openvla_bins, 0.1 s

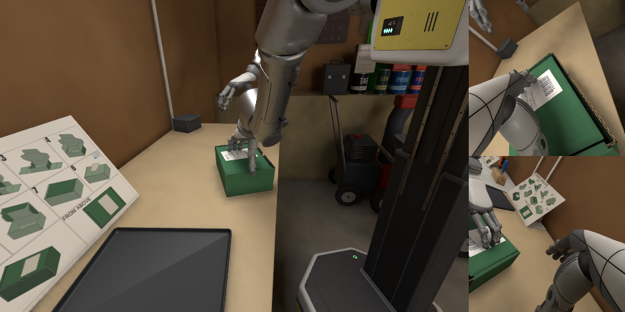R 11 -194 921, -13 94 33, -86 6 -51, 104, tips 9 -10 133, 25 113 135, 6 112 135, -11 113 131. L 39 28 740, 1 93 38, 27 36 -89, 104, tips 6 39 115, 24 -147 108, 5 -150 107, -16 -146 109. Camera 1263, -4 -90 -43

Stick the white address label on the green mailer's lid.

128 128 128 128 128 128 255 128 128 128 128 128 128 128 128 128 128 128 128 129 129 126 128 128 128 254 128 128 128 128 128 128 128 128 128 128 127 127
